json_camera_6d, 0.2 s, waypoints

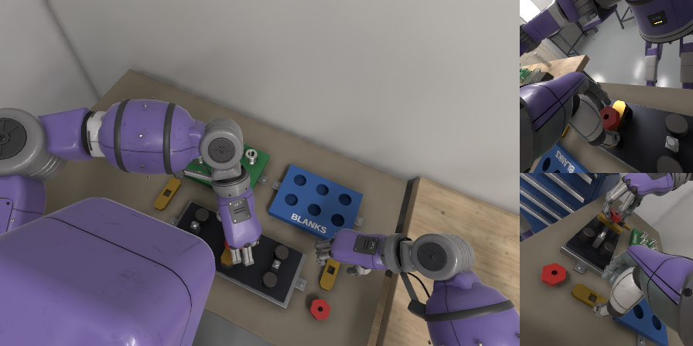R 162 191 649, -7 48 87, -91 -39 14, 45, tips 15 17 124, 24 76 126, 6 77 125, -10 40 66. L -51 134 621, -8 47 88, -37 -83 42, 51, tips 15 -14 124, 24 -80 125, 6 -80 125, -10 -41 66. Camera 709, 7 -48 -87
{"right": {"position": [0.162, 0.191, 0.649], "rotation": [-0.412, 0.782, -0.468, -0.908, -0.393, 0.143], "gripper": 0.045, "thumb": [0.015, 0.017, 0.124], "index": [0.024, 0.076, 0.126], "middle": [0.006, 0.077, 0.125], "ring": [-0.010, 0.040, 0.066]}, "left": {"position": [-0.051, 0.134, 0.621], "rotation": [-0.927, 0.289, -0.238, -0.366, -0.833, 0.415], "gripper": 0.051, "thumb": [0.015, -0.014, 0.124], "index": [0.024, -0.080, 0.125], "middle": [0.006, -0.080, 0.125], "ring": [-0.010, -0.041, 0.066]}}

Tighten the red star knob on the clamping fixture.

{"right": {"position": [0.162, 0.191, 0.649], "rotation": [-0.412, 0.782, -0.468, -0.908, -0.392, 0.144], "gripper": 0.045, "thumb": [0.015, 0.017, 0.124], "index": [0.024, 0.076, 0.126], "middle": [0.006, 0.077, 0.125], "ring": [-0.010, 0.040, 0.066]}, "left": {"position": [-0.051, 0.134, 0.620], "rotation": [-0.623, 0.663, -0.415, -0.779, -0.575, 0.251], "gripper": 0.051, "thumb": [0.015, -0.013, 0.124], "index": [0.024, -0.080, 0.125], "middle": [0.006, -0.080, 0.125], "ring": [-0.010, -0.040, 0.065]}}
